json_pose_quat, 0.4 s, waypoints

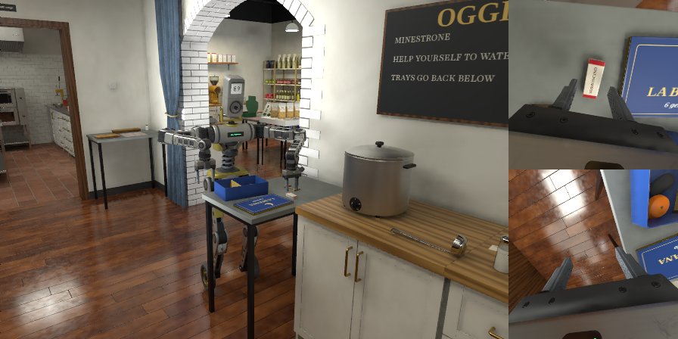R 427 -325 153, 0 0 -100, -2 100 0, 79. L 518 197 59, 6 0 -100, 3 -100 0, 56. Base. Camera 2332 -956 743, -87 43 -25, 44 90 0
{"right": {"position": [0.427, -0.325, 0.153], "rotation": [0.000, 0.009, -1.000, 0.000], "gripper": 0.079}, "left": {"position": [0.518, 0.197, 0.059], "rotation": [0.001, 0.999, 0.013, 0.032], "gripper": 0.056}, "base": [0.000, 0.000, 0.000]}

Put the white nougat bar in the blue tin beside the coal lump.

{"left": {"position": [0.519, 0.197, 0.045], "rotation": [0.001, 0.999, 0.013, 0.034]}}
